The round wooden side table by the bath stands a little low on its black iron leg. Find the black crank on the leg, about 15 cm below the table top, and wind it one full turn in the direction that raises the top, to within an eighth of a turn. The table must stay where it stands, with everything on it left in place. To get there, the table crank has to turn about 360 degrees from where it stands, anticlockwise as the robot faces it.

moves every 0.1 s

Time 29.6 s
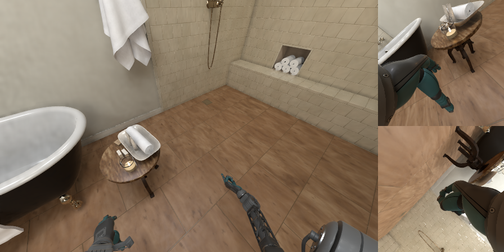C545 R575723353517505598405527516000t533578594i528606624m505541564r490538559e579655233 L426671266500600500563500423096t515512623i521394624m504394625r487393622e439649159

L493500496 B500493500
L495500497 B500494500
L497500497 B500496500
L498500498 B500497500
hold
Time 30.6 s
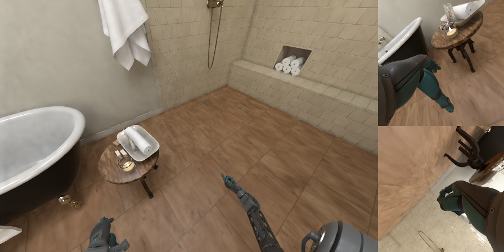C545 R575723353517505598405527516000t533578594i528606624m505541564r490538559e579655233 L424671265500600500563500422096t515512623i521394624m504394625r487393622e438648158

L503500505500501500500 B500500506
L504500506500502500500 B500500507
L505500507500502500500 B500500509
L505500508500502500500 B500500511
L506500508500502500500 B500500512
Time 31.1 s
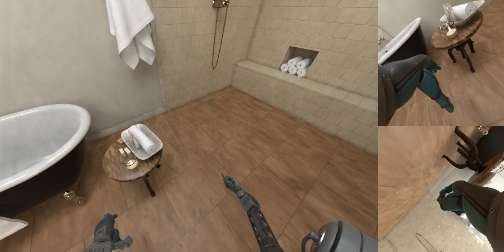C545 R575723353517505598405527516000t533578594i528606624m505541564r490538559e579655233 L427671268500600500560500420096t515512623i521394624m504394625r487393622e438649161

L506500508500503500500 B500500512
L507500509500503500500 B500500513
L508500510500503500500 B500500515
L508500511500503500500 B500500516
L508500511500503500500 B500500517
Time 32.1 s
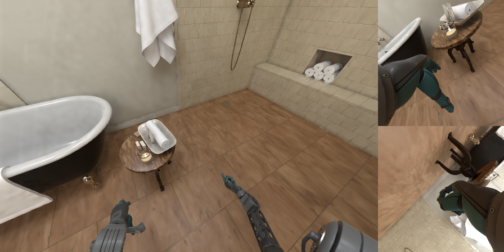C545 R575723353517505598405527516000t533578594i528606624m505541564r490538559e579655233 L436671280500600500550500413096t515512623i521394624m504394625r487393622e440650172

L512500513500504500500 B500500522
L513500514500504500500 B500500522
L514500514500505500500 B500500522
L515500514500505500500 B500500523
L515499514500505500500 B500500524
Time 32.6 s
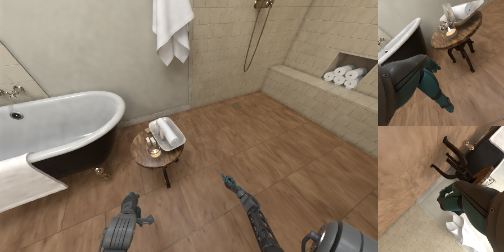C545 R575723353517505598405527516000t533578594i528606624m505541564r490538559e579655233 L443671288500600500542500409096t515512623i521394624m504394625r487393622e442650179

L515500513500505500500 B500500524
L516500513501505500500 B500500524
L516500513500504500500 B500500525
L516500513500505500500 B500500525
L516500513500505500500e501497512 B500500525
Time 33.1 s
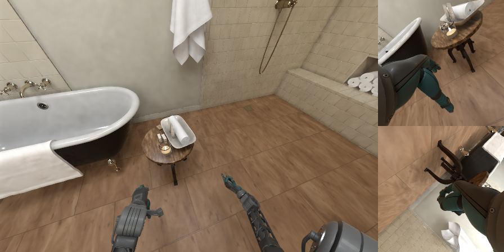C545 R575723353517505598405527516000t533578594i528606624m505541564r490538559e579655233 L452671295500600500533500406096t515512623i521394624m504394625r487393622e444649186

L517500512500505499500 B500500524
L517500512500505499500 B500500524
L517500512500505500500 B500500525
L518500511500505500500 B500500525
L518500510501505500500 B500500524
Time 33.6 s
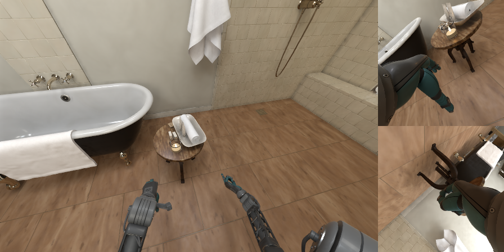C545 R575723353517505598405527516000t533578594i528606624m505541564r490538559e579655233 L461671302500600500524500403096t515512623i521394624m504394625r487393622e447648193

L517500510500505500500 B500500524
L517500510500505500500 B500500524
L517500510500504500500 B500500523
L517500509500504500500 B500500522
L517500508500504500500 B500500522
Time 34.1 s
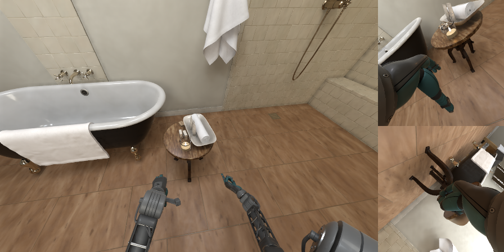C545 R575723353517505598405527516000t533578594i528606624m505541564r490538559e579655233 L471672307500600500516500401096t515512623i521394624m504394625r487393622e450647199

L517500508500504500500 B500500522
L516500508500504500500 B500500521
L515499507500504500500 B500500520
L515500506500504500500 B500500519
L515500505501504500500 B500500519
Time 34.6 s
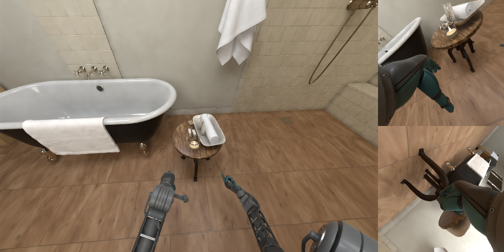C545 R575723353517505598405527516000t533578594i528606624m505541564r490538559e579655233 L479672311500600499508499400096t515512623i521394624m504394625r487393622e453646203

L514500505501504500500 B500500518
L513500505500503500500 B500500517
L512500505500503500500 B500500515
L512500505500503500500 B500500514
L511500504500503500500 B500500514
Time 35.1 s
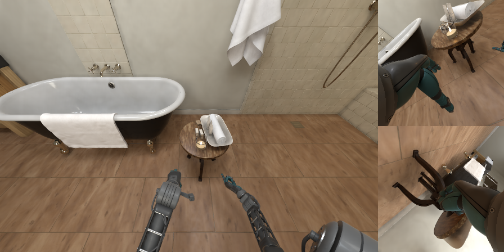C545 R575723353517505598405527516000t533578594i528606624m505541564r490538559e579655233 L487672314500600500502500400096t515512623i521394624m504394625r487393622e456645207

L510500503500503500500 B500500513
L509500502 B500500511
L508500502500502500500 B500500510
L508500502 B500500509
L507500502500502500500 B500500508
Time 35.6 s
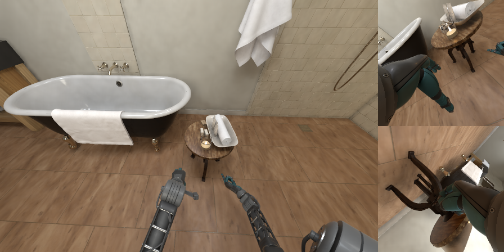C545 R575723353517505598405527516000t533578594i528606624m505541564r490538559e579655233 L491672315500600500498500400096t515512623i521394624m504394625r487393622e458644209

L505500502 B500500507
L504500501 B500500506
L503500501500501500500 B500500504
L502500501 B500500502
B500500501
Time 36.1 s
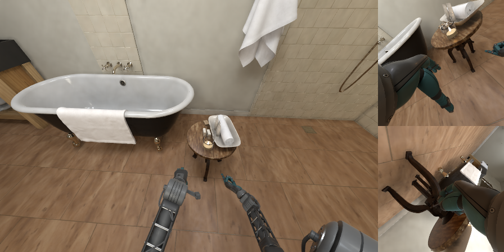C545 R575723353517505598405527516000t533578594i528606624m505541564r490538559e579655233 L494672316500600500495500400096t515512623i521394624m504394625r487393622e459643210

hold
L500500500
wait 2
R500500502500501500500
R499501505500502501500e501501504
R498501509500503502500e501501507
R498500511501504502500e498501509
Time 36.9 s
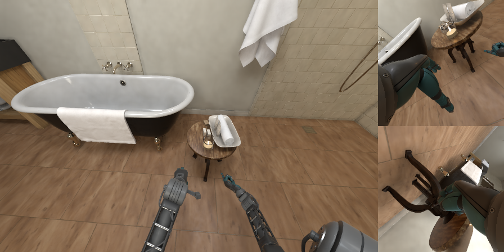C545 R574723355520505598405525518000t533578594i528606624m505541564r490538559e579655235 L494672316500600500496500400096t515512623i521394624m504394625r487393622e459643210

R498500514501505502500e497502512
R498502517501505503500e496502515
R497502519501506503500e491503518
R496503520501507503500
R495503521500507504500
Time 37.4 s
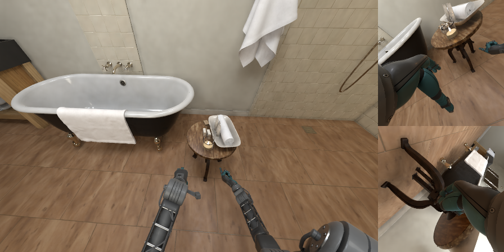C545 R573724364530504595406520529000t533578594i528606624m505541564r490538559e574656244 L494672316500600500496500400096t515512623i521394624m504394625r487393622e459643210

R495502521500507504500
R497502521501508504500
R498502521501508504500
R496501520501507504500
R496501519501507503500
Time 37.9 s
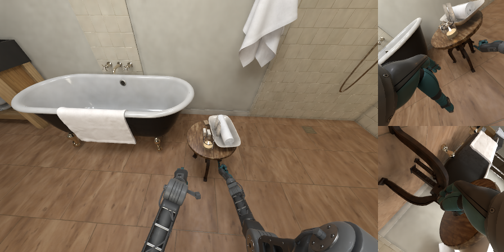C545 R572725375542505590410512542000t533578594i528606624m505541564r490538559e566656256 L494672316500600500496500400096t515512623i521394624m504394625r487393622e459643210

R497501517500507503500
R497502516500506503500
R498502514501505503500
R499501513501504502500
R499500510500503502500
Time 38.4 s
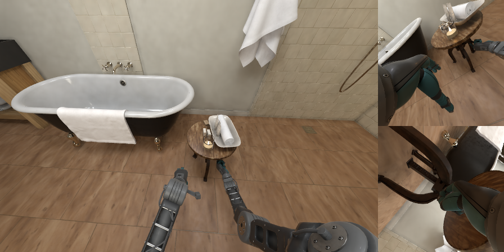C545 R571726383551506586414507551000t533578594i528606624m505541564r490538559e562653269 L494672316500600500496500400096t515512623i521394624m504394625r487393622e459643210

R498500506500503501500
hold
hold
hold
R501500500
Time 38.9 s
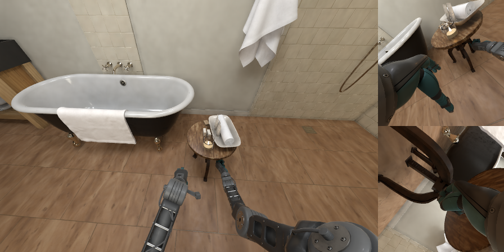C545 R570726385554507584416506553000t533578594i528606624m505541564r490538559e561652271 L494672316500600500496500400096t515512623i521394624m504394625r487393622e459643210

hold
hold
R500499500
R501496501499499501500
R502495501
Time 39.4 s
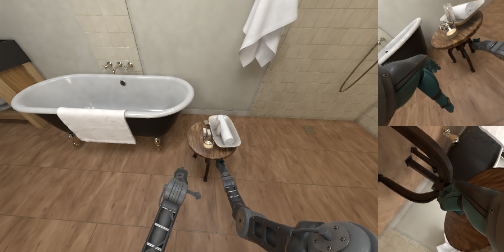C545 R570725385553507584415506553000t533578594i528606624m505541564r490538559e561653270 L494672316500600500496500400096t515512623i521394624m504394625r487393622e459643210

R503495500
R502495500
R502495500
R503494500501500500500i499503498
R503493501501499500500i498504497
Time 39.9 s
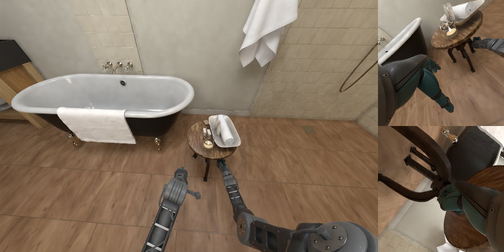C545 R572723385553508585415506552000t533578594i532608623m505541564r490538559e561654266 L493672316500600500496500400096t515512623i521394624m504394625r487393622e459643210

R504493501502499500500i497503497
R504492502502499500500
R503492502502499501500i495502497
R502492503503498501500i495500498
R502492504i493498499
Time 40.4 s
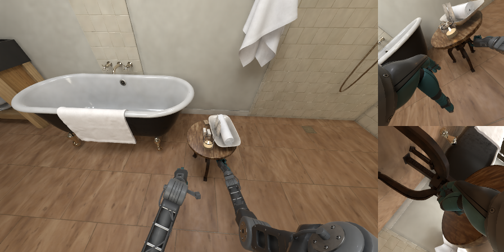C545 R573721384550506586414507550000t533578594i535614618m505541564r490538559e563654264 L494672316500600500496500400096t515512623i521394624m504394625r487393622e459643210

R501491505503499501500i492496500
R501491505503498502500i491497501
R500491504503498502500i488498502
R500491503i487498502
Ri489497503
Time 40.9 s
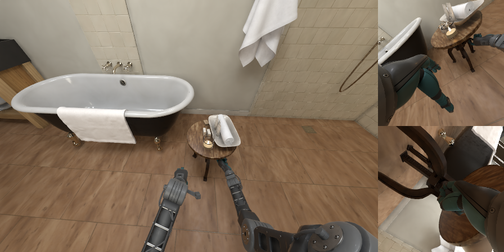C545 R573718385548504588412506548000t533578594i534612618m505541564r490538559e564655262 L494672316500600500496500400096t515512623i521394624m504394625r487393622e459643210

R499496504502500502500i488497502
Ri488497502
Ri488497502
Ri488497502
Ri488497502
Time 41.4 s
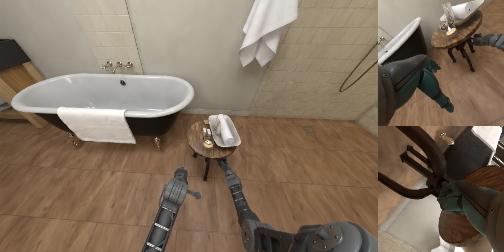C545 R573718385547504588412506547000t533578594i530610620m505541564r490538559e565655262 L494672316500600500496500400096t515512623i521394624m504394625r487393622e459643210

Ri488499501
Ri488497501
hold
Ri490497501
hold
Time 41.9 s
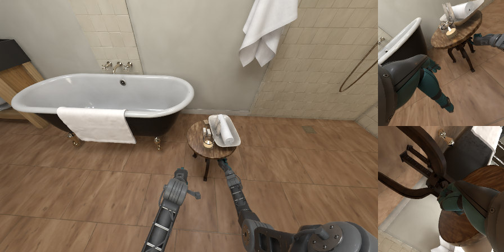C545 R573717385547504588412506547000t533578594i525607622m505541564r490538559e565655262 L494672316500600500496500400096t515512623i521394624m504394625r487393622e459643210

Ri493501500
Ri493502499
Ri494502499
hold
Ri495503499
hold
Ri496504498
hold
R498495505502500502500i497504498
R498493506503499501500i497506498
